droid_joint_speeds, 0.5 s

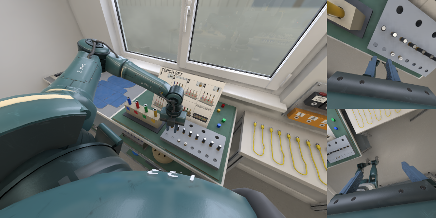R joints -13 131 37 95 -48 102 -153, 380 -336 500, 0 0 -100, 0 -100 0, 110. L joints 102 51 -122 120 -94 67 -92, 376 217 134, -2 0 -100, 36 -93 -1, 28. Torso joints 458. Base. Head 38 44. Camera 94 50 589, 57 44 -70, 61 -79 0

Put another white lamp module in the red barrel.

[0.00, 0.01, 0.00, -0.02, 0.01, 0.01, -0.01, 0.00, -0.22, -0.33, -0.02, -0.23, -0.11, -0.16, 0.17, 0.75, -0.007, 0.000, 0.000, 0.000, 0.00, 0.00]
